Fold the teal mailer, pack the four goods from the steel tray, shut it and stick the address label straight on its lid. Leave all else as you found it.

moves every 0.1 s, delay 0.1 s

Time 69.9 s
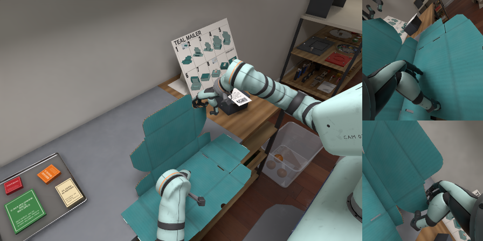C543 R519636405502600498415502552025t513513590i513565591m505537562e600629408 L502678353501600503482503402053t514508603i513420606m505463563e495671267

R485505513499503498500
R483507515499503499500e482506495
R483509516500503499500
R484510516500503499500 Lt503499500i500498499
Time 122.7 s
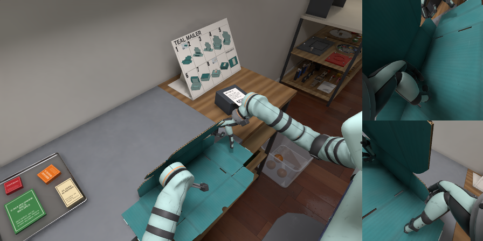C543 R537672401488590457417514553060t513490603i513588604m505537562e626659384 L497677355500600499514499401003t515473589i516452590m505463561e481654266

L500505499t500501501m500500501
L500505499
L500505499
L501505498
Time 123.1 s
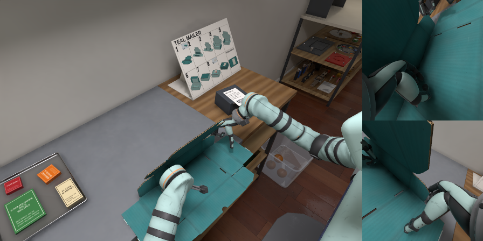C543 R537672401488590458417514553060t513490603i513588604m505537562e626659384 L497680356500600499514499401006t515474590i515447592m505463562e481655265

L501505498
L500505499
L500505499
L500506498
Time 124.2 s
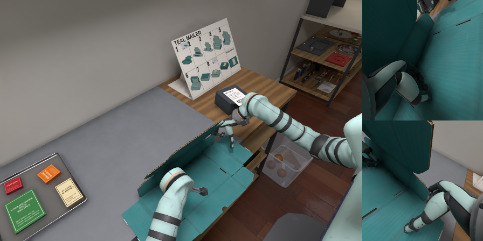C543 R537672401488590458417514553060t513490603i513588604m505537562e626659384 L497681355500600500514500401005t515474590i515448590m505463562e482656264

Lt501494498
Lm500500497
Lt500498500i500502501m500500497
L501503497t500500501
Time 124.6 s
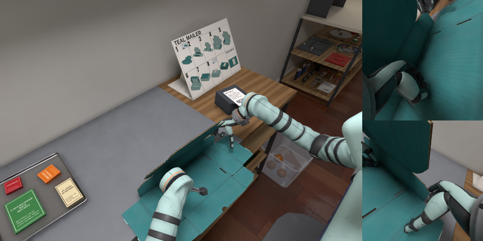C543 R537672401488590457417514553060t513490603i513588604m505537562e626659384 L497682356500600500514500401000t515468588i516450588m505463558e482656264

Lt499502501i499500502m500500497
Lt500503502
Lt500504502i500499503
L500504498m500500501
L500505498m500500502
Lt499504502i499498503m500500503
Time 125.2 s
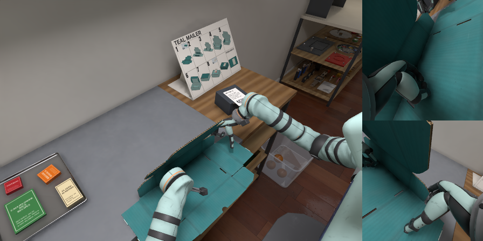C543 R537672401488590458417514553060t513490603i513588604m505537562e626659384 L497681356500600500514500401000t515469588i516451589m505463557e482656264

L501505497
Lm500500502
Lm500500502
hold
Li499498503
Lm500500501
R500499498
R501499497 Lm500500501
R503499494
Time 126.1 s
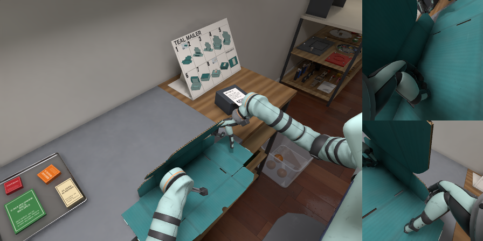C543 R537672401488590458417514553060t513490603i513588604m505537562e626659384 L497681356500600500514500401001t515470589i515450589m505464560e482656264

R506499492
R507499489
R507499487
R506498486i500502499 Lm500500501
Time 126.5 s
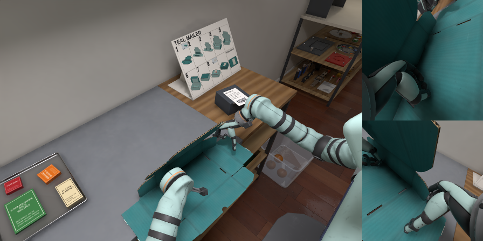C543 R540672397488590458417514554060t513490603i513588604m505537562e630660382 L497681356500600500514500401001t515470589i515450589m505464561e482656264

R505499484e505505493
R503499483
R501498482
R498498482
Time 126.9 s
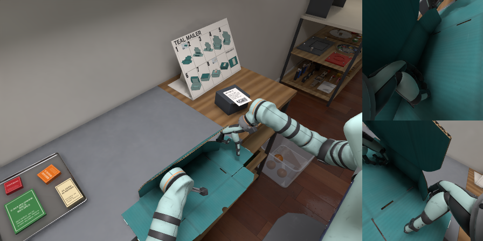C543 R542672391488590458417514554060t513490603i513588604m505537562e632661380 L497681356500600500514500401001t515470589i515450589m505464562e482656264

R495498482
R493498483i501503499
R491498484
R490499486
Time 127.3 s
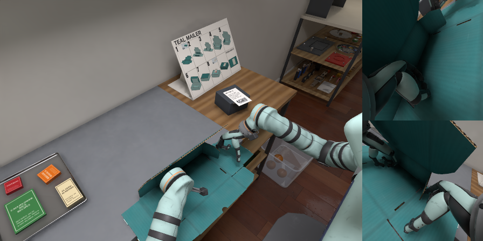C543 R540672383488590458417514554060t513490603i512588604m505537562e630662379 L497681356500600500514500401001t515471589i515450589m505464562e482656264

R489499488e488505497
R487499490
R487499492
R488499495
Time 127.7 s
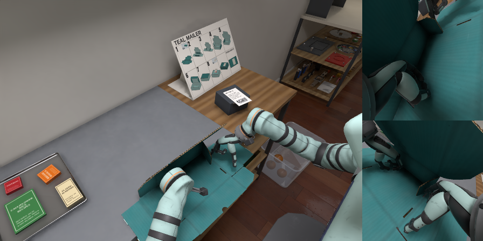C543 R535672379488590458417514554060t513490603i512589604m505537562e624664379 L497681356500600500514500401001t515471589i515450589m505464562e482656264

R490499497i501502499
R493498498
Ri501502499
R499499499
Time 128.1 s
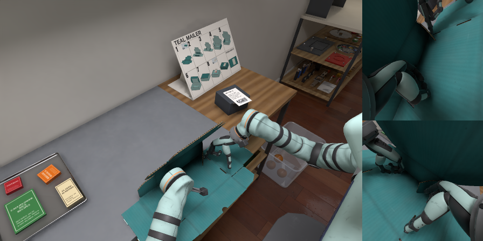C543 R531672378488590458417514553060t513490603i513588604m505537562e622664379 L497681356500600500514500401001t515471589i515450589m505464562e482656264

hold
Ri501504498
Ri501505498
hold
hold
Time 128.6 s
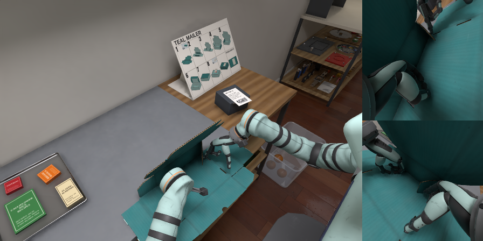C543 R531672378488590458417514553059t513490603i513587604m505537562e621664379 L497681356500600500514500401001t515471589i515450589m505464562e482656264

Ri500505497
hold
Ri500506497
hold
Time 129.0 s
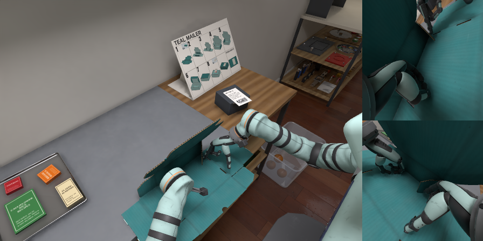C543 R531672378488590458417514553060t513490603i513588604m505537562e621664379 L497681356500600500514500401001t515471589i515450589m505464562e482656264

hold
hold
hold
Ri499504497
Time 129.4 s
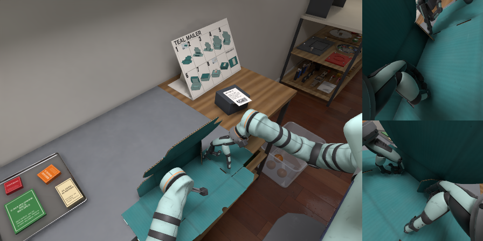C543 R531672378488590458417514553060t513490603i513589604m505537562e621664379 L497681356500600500514500401001t515471589i515450589m505464562e482656264

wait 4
Ri500504497
hold
Ri500505497
hold
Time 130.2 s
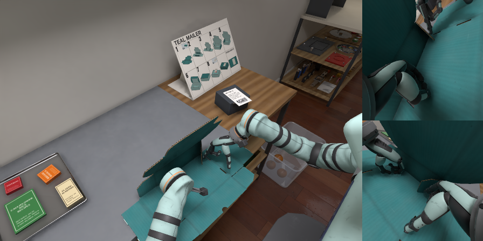C543 R531672378488590458417514553060t513490603i512589604m505537562e621664379 L497681356500600500514500401001t515471589i515450589m505464562e482656264

Ri501505497
Ri501505497
hold
hold
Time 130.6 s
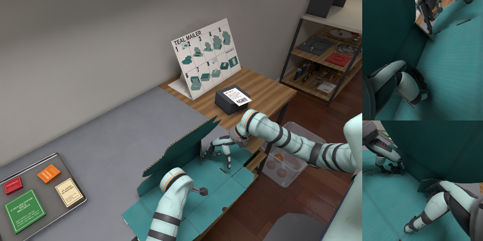C543 R531672378488590458417514553061t513490603i513591603m505537562e621664379 L497681356500600500514500401001t515471589i515450589m505464562e482656264

hold
hold
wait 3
Ri500503497
hold
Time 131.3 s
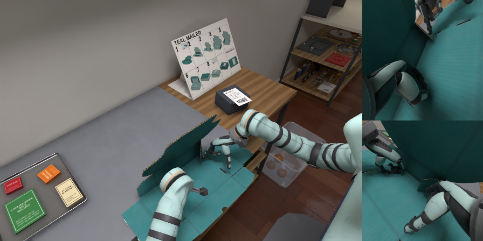C543 R531672378488590458417514553061t513490603i513591603m505537562e621664379 L497681356500600500514500401001t515471589i515450589m505464562e482656264

Ri500502498
hold
Ri500499501
Ri500498502
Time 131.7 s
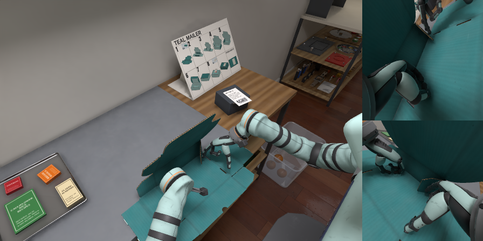C543 R531672378488590458417514553062t513490603i513593601m505537562e621664379 L497681356500600500514500401001t515471589i515450589m505464562e482656264

hold
hold
Ri500499501
Ri500499501
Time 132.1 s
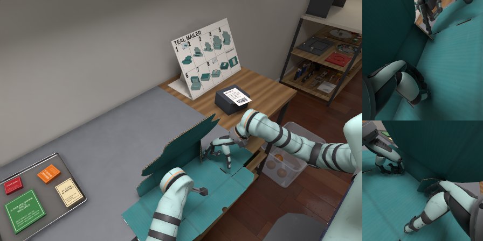C543 R531672378488590458417514553061t513490603i513591603m505537562e621664379 L497681356500600500514500401001t515471589i515450589m505464562e482656264

hold
Ri501499500
Ri501499500
hold
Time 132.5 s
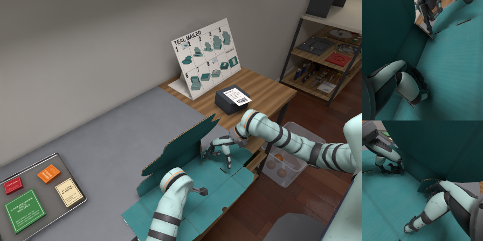C543 R531672378488590458417514553060t513490603i513589604m505537562e621664379 L497681356500600500514500401001t515471589i515450589m505464562e482656264

hold
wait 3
Ri500499500
Ri500498500
Ri500497500
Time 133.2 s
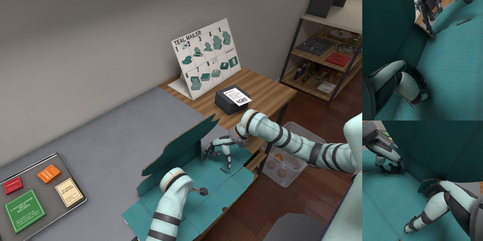C543 R531672378488590458417514553059t513490603i513587604m505537562e621664379 L497681356500600500514500401001t515471589i515450589m505464562e482656264

Ri500497501
Ri500496501
Ri500495502
Ri501496501
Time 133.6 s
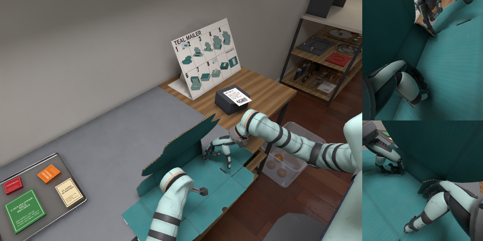C543 R531672378488590458417514553057t513490603i513582605m505537562e621664379 L497681356500600500514500401001t515471589i515450589m505464562e482656264

Ri501497501
hold
Ri500499500
Ri500499500
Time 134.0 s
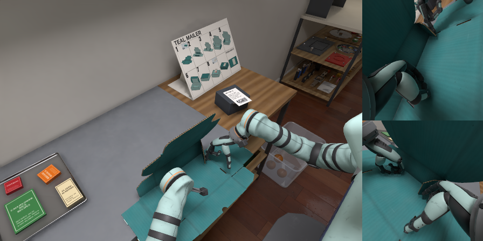C543 R531672378488590458417514553055t513489603i514578606m505537562e621664379 L497681356500600500514500401001t515471589i515450589m505464562e482656264

hold
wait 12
Ri499500500
hold
hold
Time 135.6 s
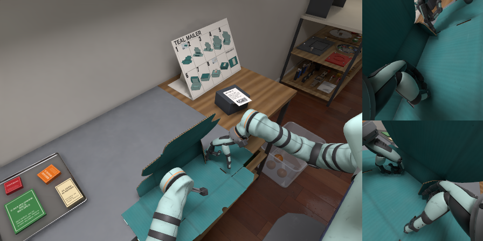C543 R531672378488590458417514553055t513489603i513577606m505537562e621664379 L497681356500600500514500401001t515471589i515450589m505464562e482656264

hold
hold
Ri501501500
hold
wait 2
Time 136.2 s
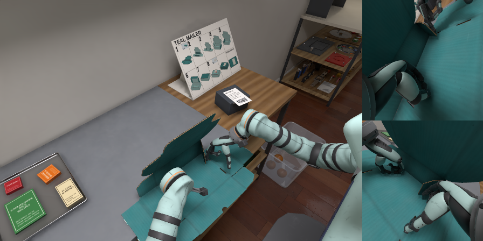C543 R531672378488590458417514553055t513489603i513578606m505537562e621664379 L497681356500600500514500401001t515471589i515450589m505464562e482656264

hold
Ri500501500
hold
hold
Ri500502500
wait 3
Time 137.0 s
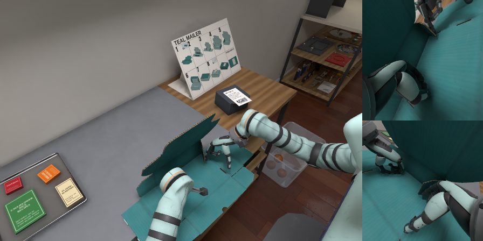C543 R531672378488590458417514553056t513489603i513579606m505537562e621664379 L497681356500600500514500401001t515471589i515450589m505464562e482656264

Ri500502499
hold
R501499500t500507501i500500501
R507499502t500511499i499495494
R514499504t500515493i500490486
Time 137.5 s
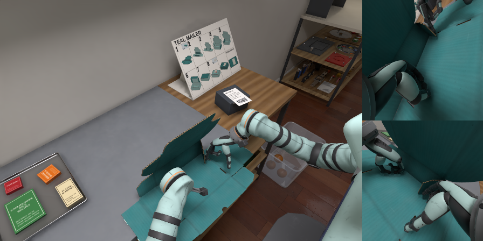C543 R532672378488590458417514553049t513495604i513578606m505537562e623664379 L497681356500600500514500401001t515471589i515450589m505464562e482656264

R515499502501500500500t500514487i500492485
R512499499503499500500t500511488i501494490
R507499496506497500500t500505493i500498497
R503498493508495499500t500503498i500497500
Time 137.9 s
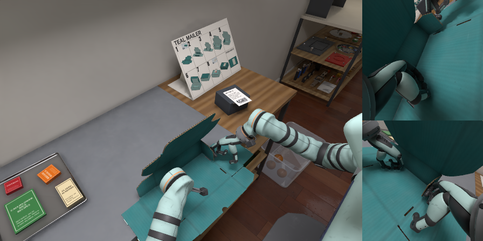C543 R537672378488592462416511552029t513511591i513567591m505537562e628664378 L497681356500600500514500401001t515471589i515450589m505464562e482656264

R502499490510493499500i500497500
R501499488511493499500t500504499i501494499m500500499e497503497
R499499487511493499500t500508499i501491498m500500497
R498500486511493499500t500501500i500501500m500500501
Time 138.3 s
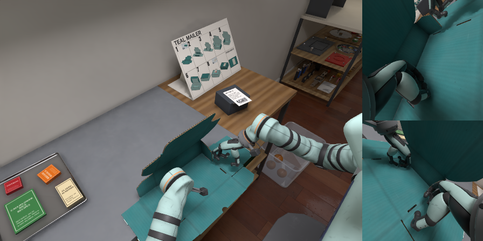C543 R538672374493597476411504545022t513515590i514561590m505537561e627664378 L497681356500600500514500401001t515471589i515450589m505464562e482656264

R499501485511494500500
R499501484510494501500m500500502
R497502481508494502500
R495503477507494503500
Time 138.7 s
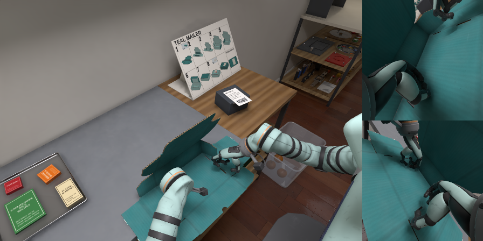C543 R537673368493599490407497536024t513514591i513565591m505536562e626666375 L497681356500600500514500401001t515471589i515450589m505464562e482656264

R494504474506494504500i500501500
R493504473506494504500
R494504473506495504500
R496505473505495504500
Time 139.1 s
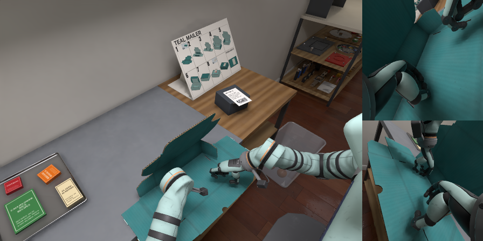C543 R534675357487599499405488528025t513513591i513566591m505536562e624670370 L497681356500600500514500401001t515471589i515450589m505464562e482656264

R500505475505495505500
R504504477504496505500
R507504477502497504500
R508504478501498505500
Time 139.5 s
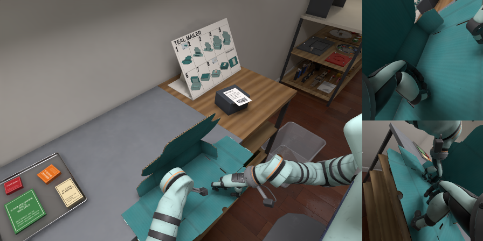C543 R536678346480598504404480521025t513513591i513566591m505536562e628673364 L497681356500600500514500401001t515471589i515450589m505464562e482656264

R506506485501499506500
R504508493502500506500
R502510498502500507500
R501510499501500508500
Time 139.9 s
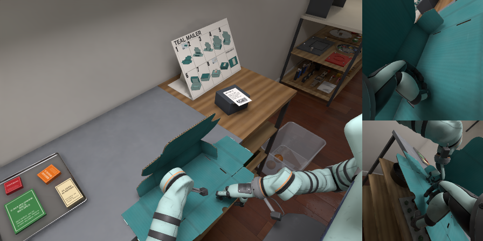C543 R537681342471595506407470520025t513513591i513566591m505536562e636673361 L497681356500600500514500401001t515471589i515450589m505464562e482656264

R501506499501499505500
R501502500
R500500500
hold
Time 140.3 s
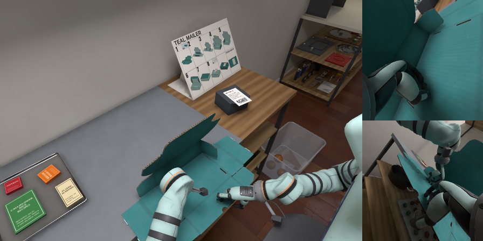C543 R537683342467594507408466519025t513513591i513566591m505536562e639672362 L497681356500600500514500401001t515471589i515450589m505464562e482656264

hold
hold
R496499501i500499501
R492499503
R490499503
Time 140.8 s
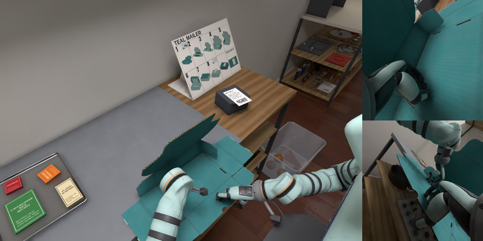C543 R536683343467594507408466519025t513513591i513565591m505536562e638673362 L497681356500600500514500401001t515471589i515450589m505464562e482656264

R491500503
R492499503
R494498502i499502501
R497497501
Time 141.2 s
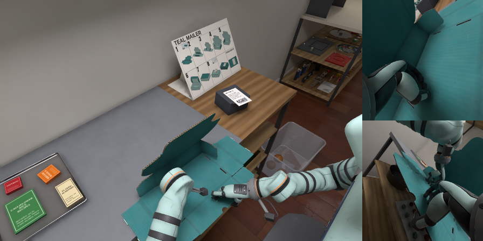C543 R532683344467594507408466519025t513513591i513565592m505536562e634673363 L497681356500600500514500401001t515471589i515450589m505464562e482656264

R499495500
R500492501500500499500t500500499
R500489502499500498500i500500499
R500488504499500496500t499501499
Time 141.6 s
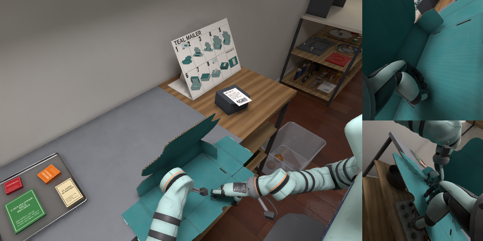C543 R532680345468595506407467519026t515512591i513566592m505536562e633673363 L497681356500600500514500401001t515471589i515450589m505464562e482656264

R501487507499500495500t499501499
R502485508499500493500
R502485509498500492500
R500486511498500491500
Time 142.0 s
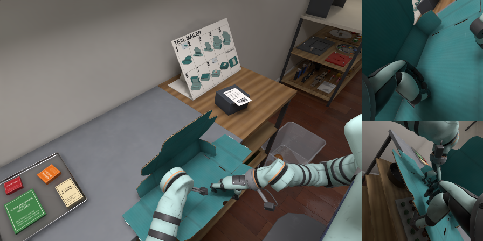C543 R533675348477597504405476520026t515512591i513566591m505536562e627672366 L497681356500600500514500401001t515470588i515449589m505464562e482656265

R499487513498500490500t498502499 L500507497
R498488515498500490500 L500506497
R497489516498501491500
R497490516499502492500 Li500500502
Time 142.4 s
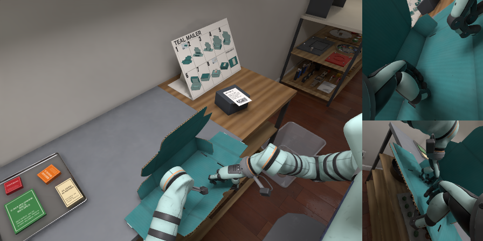C543 R533671354490600501403490521026t516513591i513566591m505536562e618670370 L497680356500600500514500401002t515470588i515447590m505464562e482655265

R496490517499502494500t497501498 Lm500500499
R495492517499502496500 L500506496t500502502i500501502
R495495517500503498500 Lt500501501i500503501m500500498
R495497517500503498500t497501498 Lt500500501m500500497
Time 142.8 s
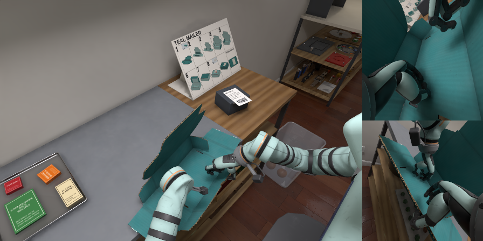C543 R531669362496600501403496525025t514513590i513566591m505536562e614667374 L497681356500600500514500401002t515470588i515447590m505464561e482656265

R494497515500502498500
R492499513500502499500 L500505497m500500497
R491501511500502499500t499501498 Lt499502501
R492502509500502499500t501501499 L501505498t499503501i500500501
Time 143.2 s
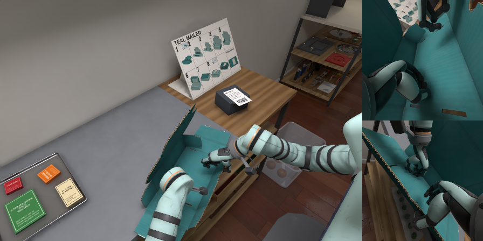C543 R528670368498600500404498528025t513513590i513566591m505536562e612665377 L497681356500600500514500401001t515470589i515449590m505464557e482656264

R492502508500502499500 L501505498m500500501
R493503506499502499500t502500499 Li500499502m500500502
R495503504t502500499 L501505497t500502501
R496503503t502500499 L501505498m500500502
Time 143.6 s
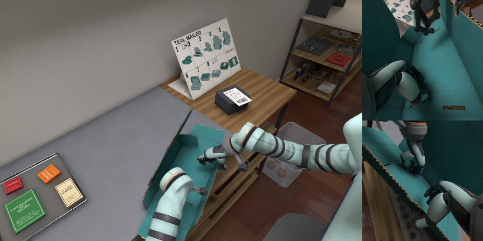C543 R525671371499600499405500530025t515513590i513566591m505536562e611664377 L497681356500600500514500401003t515471589i515448590m505464558e482656264

R497503502t502500499 Lm500500502
L501506498
Li500500502
Rt500500499 Lt500501501
Lm500500499
R499501499500500499500 Li500501502
R500502496500499499500
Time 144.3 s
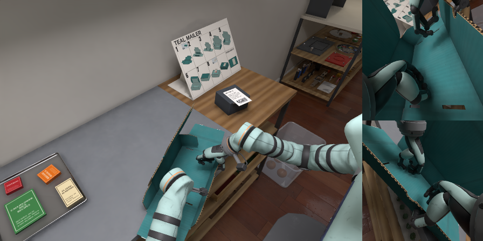C543 R525672372500600500405500530025t517513590i513566591m505536562e611664377 L497681356500600500514500401003t515471589i515448590m506464560e482656264

R502503494500498500500 Lt500500501m500500499
R504501492500499500500 L501506498
R504498492 Lt500500501
R501494493
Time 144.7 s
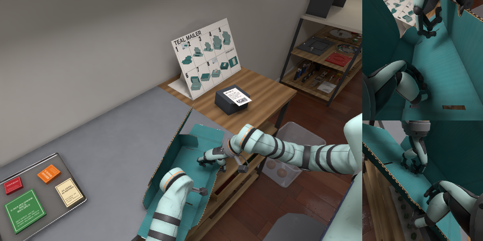C543 R526673370500600500404500529025t517513590i513566591m505536562e612665376 L497681356500600500514500401003t515472589i515449590m506464559e482656264

R499492495 L501505498t500501501
R495492497500499500500 Li500500502
R491493499500498500500 Lm500500501
R488493501500498500500t500499499
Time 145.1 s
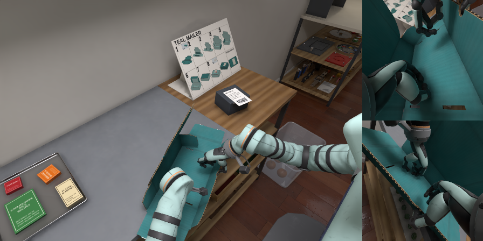C543 R525670368500600500404500528025t517513590i513566591m505536562e609664377 L497681356500600500514500401003t515472589i515449590m506464559e482656264

R487493503500498500500
R486495504500497499500 Lt500501501i500499502
R486496504500497500500t501500499 Lm500500501
R486497504500497500500
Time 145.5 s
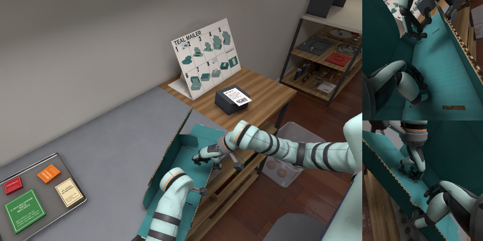C543 R520669370500600500403500524026t517512590i513566591m505536562e604662379 L497681356500600500514500401003t515472589i515449590m506464559e482656264

R487499504500497500500
R492500502t500501499
hold
hold
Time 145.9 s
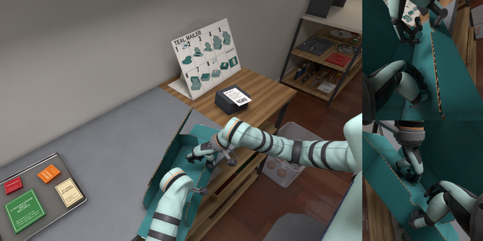C543 R516669372500600500402500521027t518512590i513566591m505536562e602660379 L497681356500600500514500401003t515472589i515449590m506464560e482656264

R495500501500499500500t499502499
R492502502
R490504502500498500500 L501506498
R489505502500498500500t498502499
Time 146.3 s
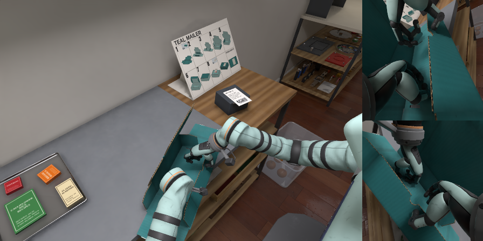C543 R514669372500600500402500520026t518512590i513566591m505536562e600660379 L497681356500600500514500401003t515472589i515448590m506464560e482656264

R490505503500498500500
R492505503
R494505502
R495505502
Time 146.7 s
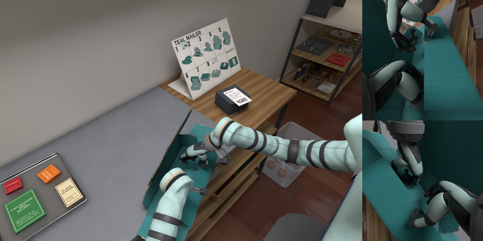C543 R510672373500600500402500518026t517513590i513566591m505536562e598659379 L497681356500600500514500401003t515472589i515448590m506464560e482656264

R495505502
R495505502
R496505502 Li500501501m500500499
Lt500500501
